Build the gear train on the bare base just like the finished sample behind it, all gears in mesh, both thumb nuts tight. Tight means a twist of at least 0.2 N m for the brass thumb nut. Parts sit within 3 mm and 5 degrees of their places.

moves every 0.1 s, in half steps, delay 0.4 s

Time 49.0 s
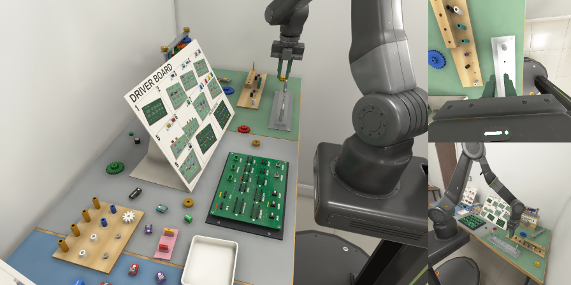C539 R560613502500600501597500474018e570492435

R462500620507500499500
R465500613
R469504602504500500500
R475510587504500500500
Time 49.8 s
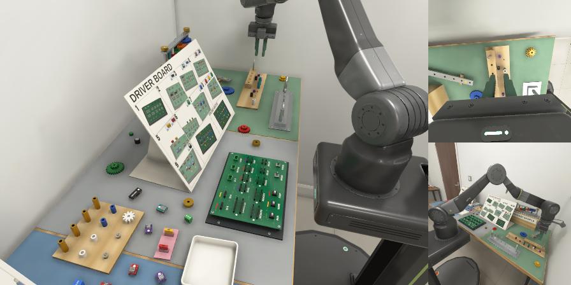C539 R545613551502600506597500475018e560520462

R500512504
R502508501
hold
hold
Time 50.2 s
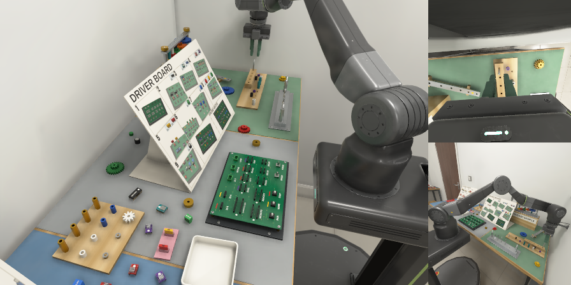C539 R543617558502600507597500475018e559528467

hold
hold
hold
R500510496
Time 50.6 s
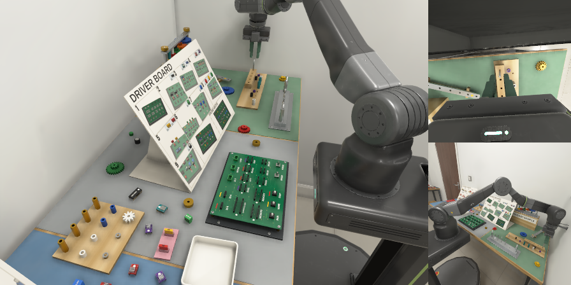C539 R543619559502600508597500475018e558530468

R500522496
R502532496
R502532496
R502528496
R501520498
R501512498
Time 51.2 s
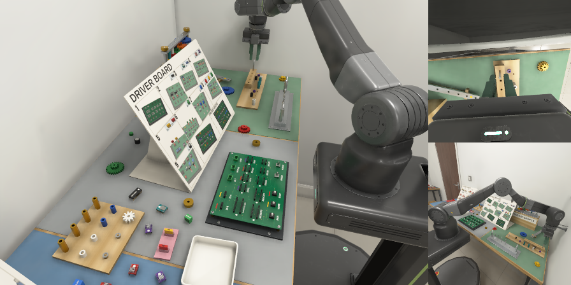C539 R543622559502600508597500475018e558531468

R501506498
hold
hold
hold
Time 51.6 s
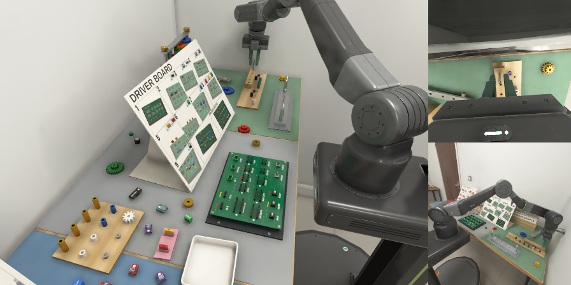C539 R543628558502600508597500475018e557534470

hold
hold
R501498498502498501482
hold
R502498496500500500500
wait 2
